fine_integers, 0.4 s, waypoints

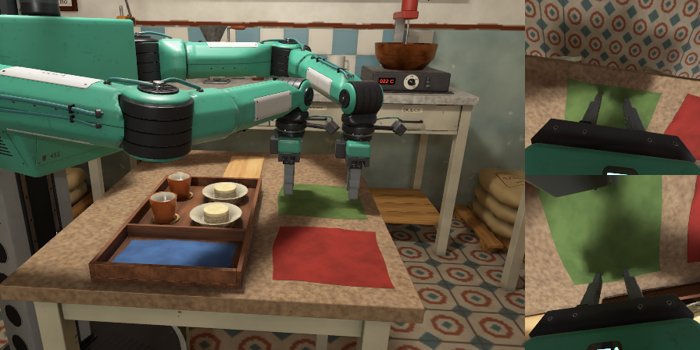R 510 237 32, 0 0 -100, 35 -94 0, 40. L 646 286 30, 0 0 -100, 35 -94 0, 40. Base. Camera 855 -581 373, -43 84 -34, 89 46 1
50958,23707,3250,-30909,-5618,1,3990,64577,28628,2985,30905,5618,-46,3988,0,0,0

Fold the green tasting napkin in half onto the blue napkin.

50966,23246,1536,-30906,-5619,7,3990,64569,28334,1319,30902,5619,-44,3988,1,-2,3
